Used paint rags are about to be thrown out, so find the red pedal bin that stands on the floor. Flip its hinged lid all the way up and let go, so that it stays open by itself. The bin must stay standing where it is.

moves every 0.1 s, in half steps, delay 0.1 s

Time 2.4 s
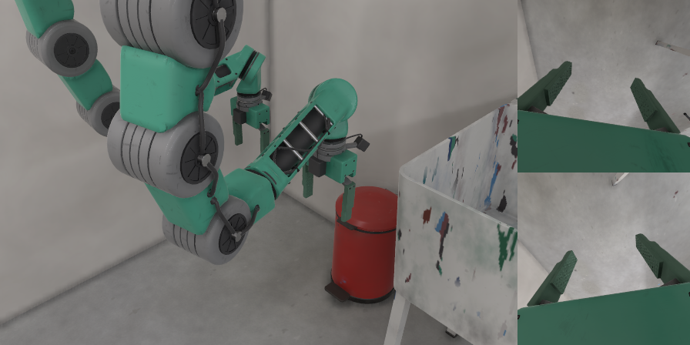C533 R532668469500600500564500423104e478616392 L490680549500600500564500423104e415616491

hold
B500500503
B501501510
B503501519
B505502529
B506502539
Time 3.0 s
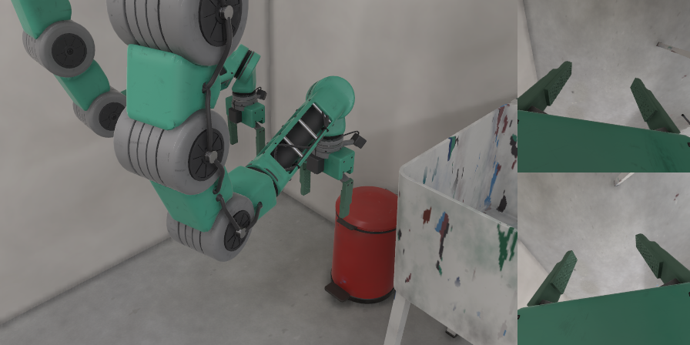C533 R532669472500600500566500425104e479616394 L487680551500600500566500425104e414616491

B507503548
B509504556
B510504562
B510505567
B511505573
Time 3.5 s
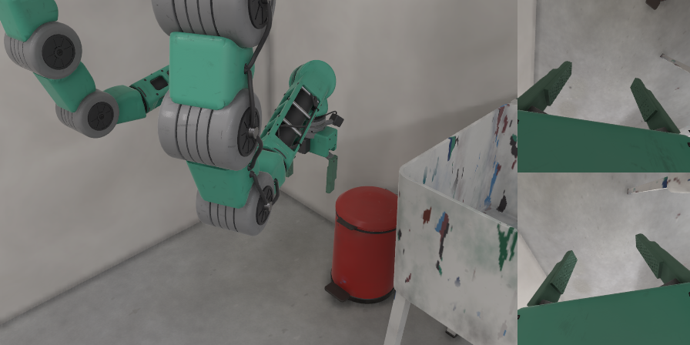C533 R524668496500600500580500441104e488616406 L464680564500600500580500440104e406616490

B512505577
B512506580
B512506581
B512506582
B512506581
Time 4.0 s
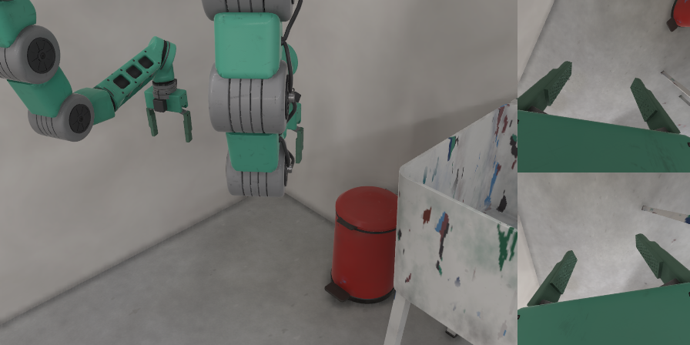C533 R505668525500600500594500467104e496616428 L427680572500600500594500467104e393616485

B512505578
B511505574
B510505571
B510505565
B509504558
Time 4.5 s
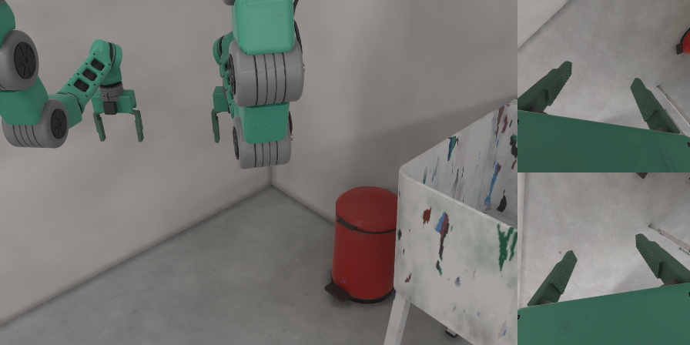C533 R479668546500600500600500494104e498616452 L391680570500600500600500494104e383616476

B508503550
B506502542
B505502534
B504502524
B502501514
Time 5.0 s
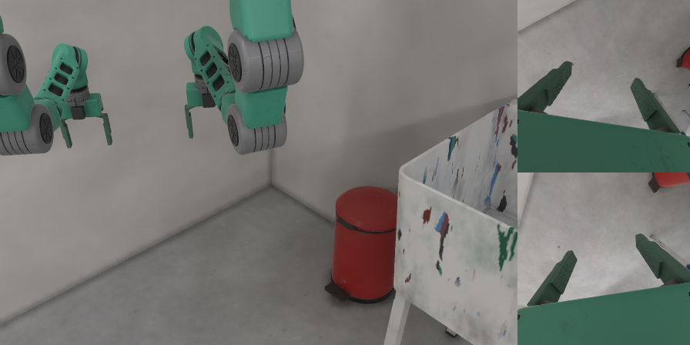C533 R463668554500600500600500510104e496616466 L372680565500600500600500510104e378616470

hold
hold
hold
hold
hold
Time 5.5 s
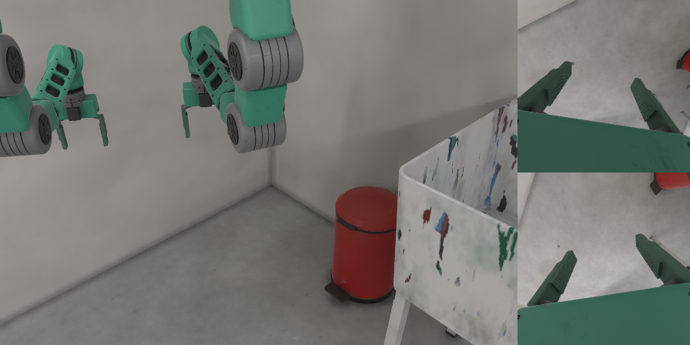C533 R460668555500600500599500512104e495616468 L370680563500600500599500512104e378616469

R500502500 L500502500
R500510500e500510500 L500510500e500510500
R500520500e500520500 L500520500e500520500
R500528500e500530500 L499530498e500530500
R500536500e500538500 L502536499e500538500
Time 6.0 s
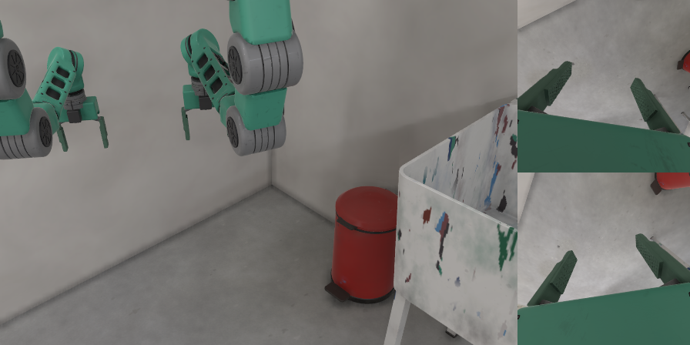C533 R460671555500600500599500512104e495617468 L369682563500600500599500512104e378618469

R500544500e500544500 L500544500e500544500
R500554500e500548500 L500552500e500546500
R500556500e501546497 L500558500e500546500
R500552500e500546500 L500552500e500546500
R500548500e500546500 L500548500e500546500
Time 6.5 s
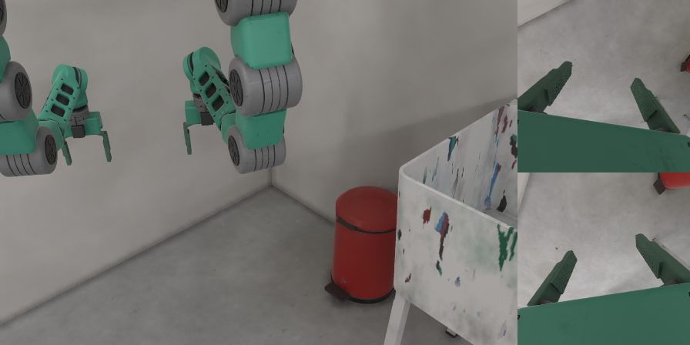C533 R460683555500600500599500512104e495628468 L370695563500600500599500512104e378628469

R500546500e500546500 L500546500e500546500
R500544500e500546500 L499544498e499546498
R499544498e500546500 L500544500e500546500
R500546500e500546500 L500546500e500546500
R500546500e500546500 L500546500e500546500
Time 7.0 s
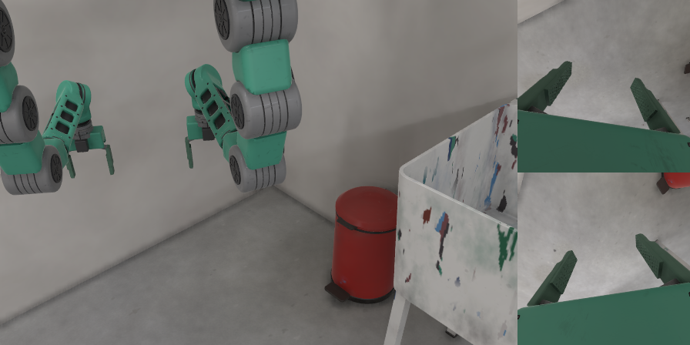C533 R460695555500600500599500512104e495639468 L370706563500600500599500512104e378640469

R500548500e500546500 L500546500e500546500
R500544500e500546500 L500544500e500546500
R500546500e500546500 L500548500e500546500
R500544500e500546500 L500546500e500546500
R500544500e500546500 L500544500e500546500
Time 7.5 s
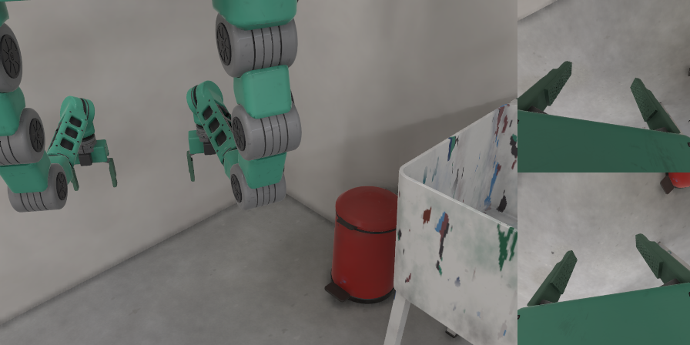C533 R460705555500600500599500512104e495651468 L370716563500600500599500512104e378651469

R500544500e500544500 L500544500e500546500
R500546500e500544500 L500546500e500546500
R500546500e500546500 L500546500e500546500
R500546500e500546500 L500544500e500546500
R500544500e500546500 L500544500e500546500
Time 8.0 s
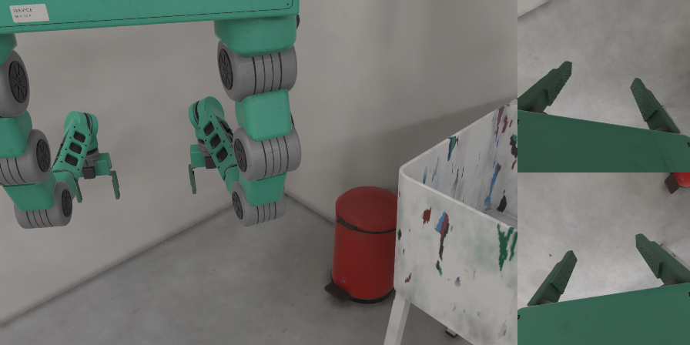C533 R460716555500600500599500512104e495662468 L370728563500600500599500512104e378662469

R500548500e500546500 L500548500e500546500
R500544500e500546500 L500546500e500546500
R500548500e500546500 L500546500e500546500
R500544500e500546500 L500544500e500546500
R500546500e500546500 L500546500e500546500
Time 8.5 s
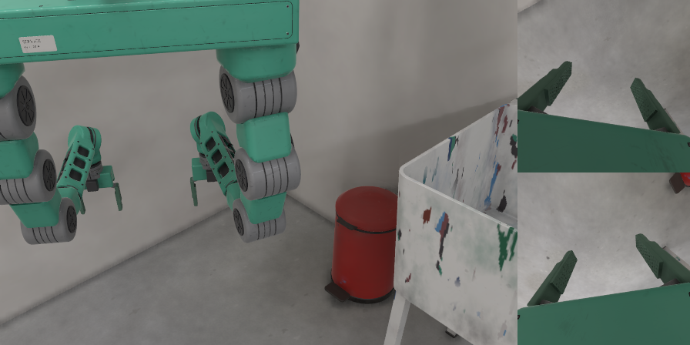C533 R460729555500600500599500512104e495673468 L370740563500600500599500512104e378674469

R500544500e500546500 L500546500e500546500
R500542500e500546500 L500542500e500546500
R500534500e500546500 L500534500e500546500
R500526500e500536500 L500524500e500536500
R500516500e500520500 L500516500e500520500
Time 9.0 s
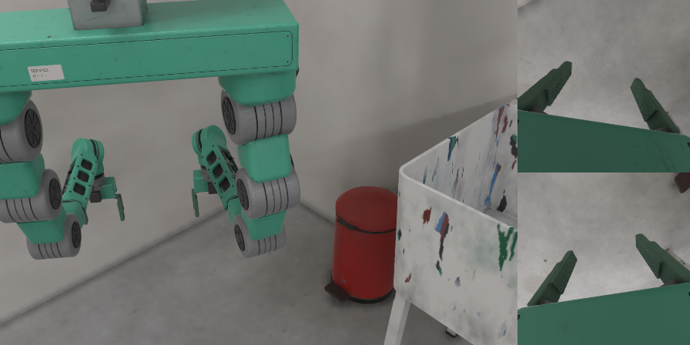C533 R460738555500600500599500512104e495684468 L370749563500600500599500512104e378685469

hold
hold
hold
hold
R527512498503496492460
R558524498505490487460
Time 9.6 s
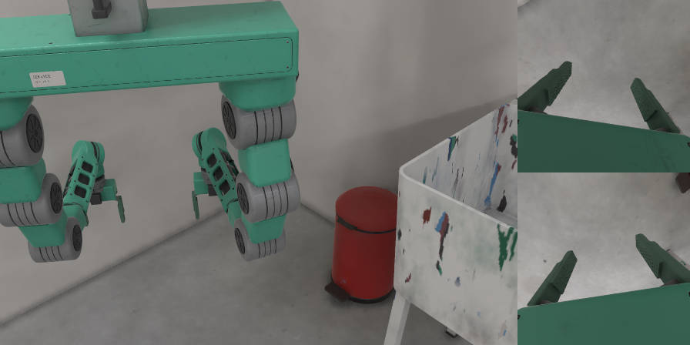C533 R461740555500600500599499512104e495687468 L370751563500600500599500512104e378688469

R589538496509486479460
R607544497511484474500
R618550499514482471460
R619552505514480471460
R620554509514480471460
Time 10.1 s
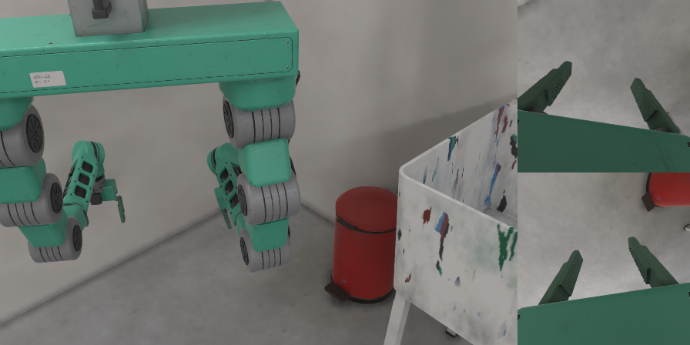C533 R481748555517598508596482523079e498687459 L370751563500600500599500512104e378688469

R622552513513480469460
R620550514513482469460
R618546514514482471460
R620546518514480471460
R620544520514480471466
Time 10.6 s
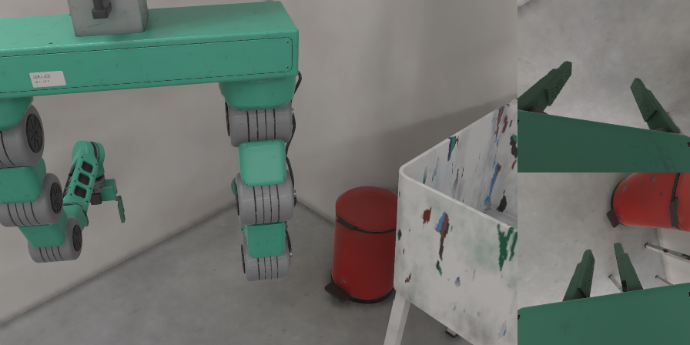C533 R514762558539589524582454535030e498687451 L370751563500600500599500512104e378688469

R617544528513480469500
R615546533515480468500
R614546536516480470500
R611542535515482472500
R597536532512484476500
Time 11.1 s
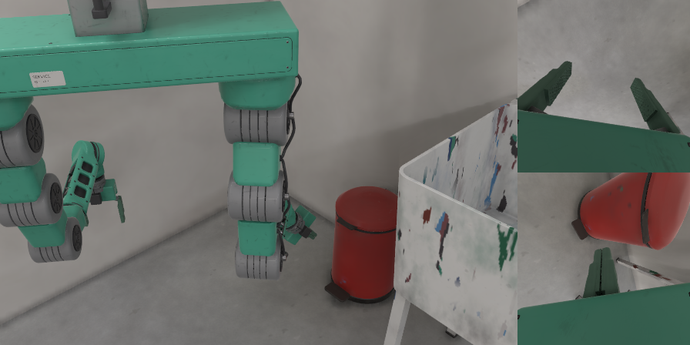C533 R540773564553575539563434541000e495689453 L369751563500600500599500512104e378688469

R576528527509486479500
R542516518505492487500
hold
hold
hold
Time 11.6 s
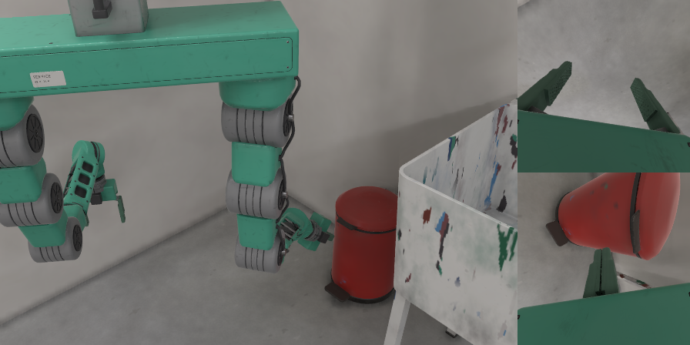C533 R555778570559565549549424541000e495690460 L370751563500600500599500512104e378688469

hold
R503500501
R503502503
R517508510
R531514522
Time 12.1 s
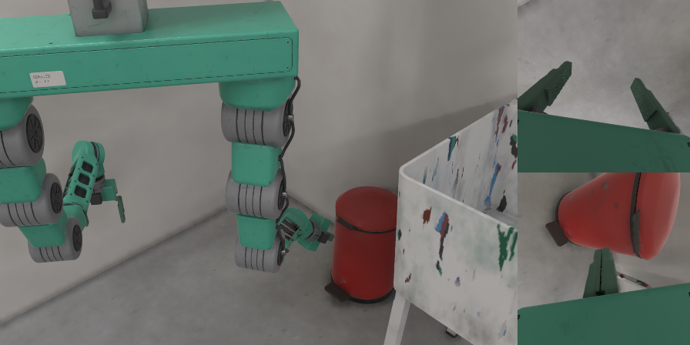C533 R555779570559564549549423541000e495690460 L370751563500600500599500512104e378688469

R541518531
R542518535
R536516531
R532512526
R523504519
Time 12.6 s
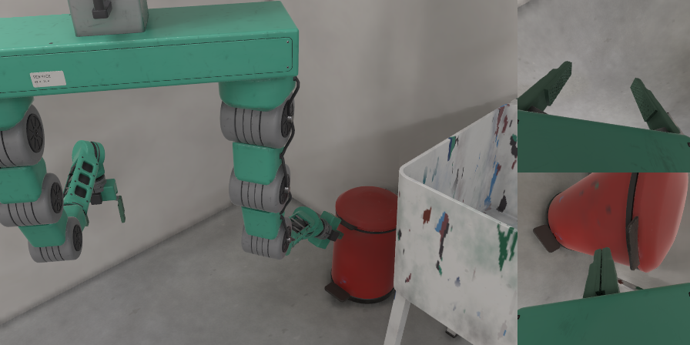C533 R565783577559564549549423541000e499690471 L370751564500600500599500512104e378688469

R519494514
R512480508
R507468506
R503454503
R503442503
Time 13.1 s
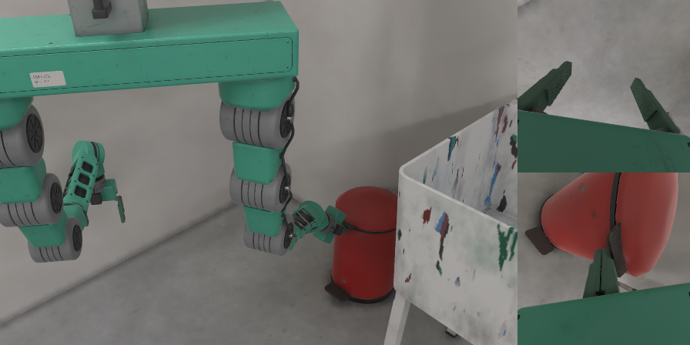C533 R568779580559564549549424541000e501689474 L370751563500600500599500512104e378688469

R510424509
R515414515
R522402523
R529396529
R540392534
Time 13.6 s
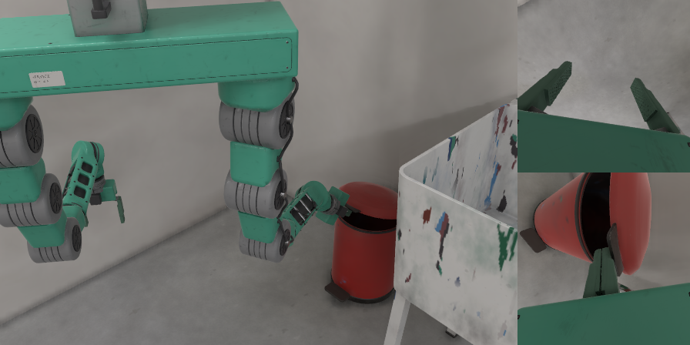C533 R571760582559565549549424542000e499689469 L369751563500600500599500512104e378688469

R547394535
R554398543
R559402549
R566410555
R569416558
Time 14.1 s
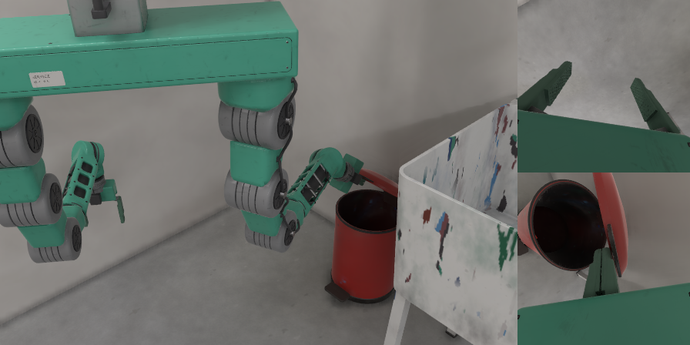C533 R582735592559564549549424542000e502687475 L369751563500600500599500512104e378688469

R572426559
R572434559
R572448559
R572458559
R568468556
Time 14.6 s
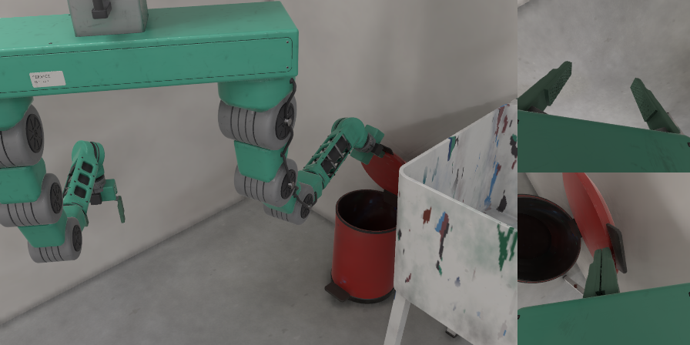C533 R600720606559565549549424541000e513681492 L369751563500600500599500512104e378688469

R561474555
R554482547
R546488539
R540494534
R534498529
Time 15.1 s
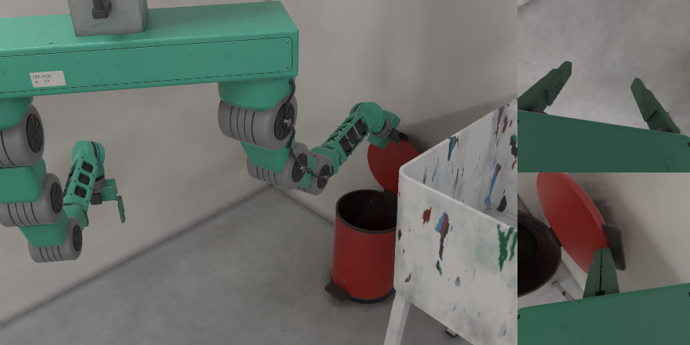C533 R614714618559564549549423541000e524670507 L370751563500600500599500512104e378688469

R528500525
R522500521
R517500515
R512500508
R507502501
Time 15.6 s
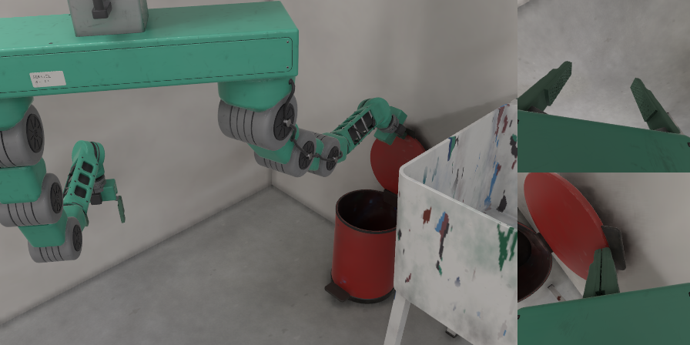C533 R620714624559564549549424541000e530662515 L370751563500600500599500512104e378688469

R504500500
hold
hold
R492498490
R478496479500500500540
R454490461500500500540
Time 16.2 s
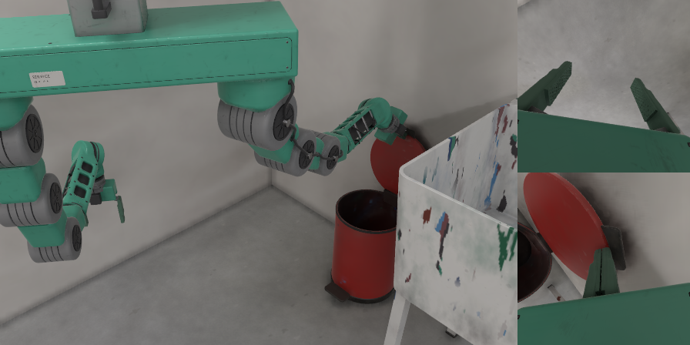C533 R620714623559564549549423541000e530662514 L369751563500600500599500512104e378688469

R432484446500500500540
R419478434500500500540
R415472429500500500540
R420470431500500500540
R428472439500500500540
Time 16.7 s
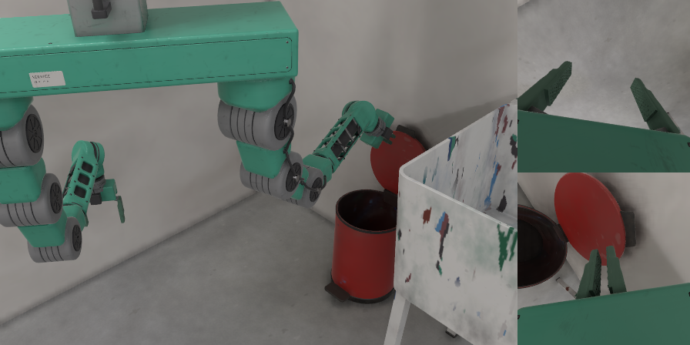C533 R604710610559564549549423541016e518676499 L369751563500600500599500512104e378688469

R433474447500500500540
R440476453500500500540
R455482464500500500540
R470488475500500500540
R487494488500500500540
